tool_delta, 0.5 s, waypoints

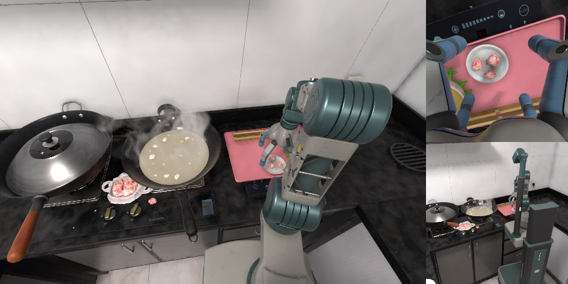R 252 609 468, -5 100 -5, -60 0 80, 126, tips 0 -72 158, 73 0 158, 0 73 158, -73 0 158. Base. Head 2 49. Camera 756, 0 75 66, 100 0 0

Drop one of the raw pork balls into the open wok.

R492500555500506497458t500523500i479500500m500479500r521500500 B500500500 E501500
